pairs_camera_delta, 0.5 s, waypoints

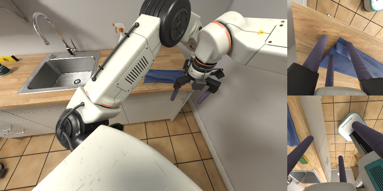R 190 -6 442, 0 57 82, 79 51 -35, 116. L 324 -123 736, 0 57 82, -75 54 -37, 62. Camera 1473, 0 -57 -82

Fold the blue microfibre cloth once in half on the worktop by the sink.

R: position x=+0 y=+0 z=+0 rotation rx=+0.1 ry=+0.0 rz=+0.0 | L: position x=+17 y=+21 z=-19 rotation rx=-0.1 ry=+0.0 rz=+0.1 grip=-22
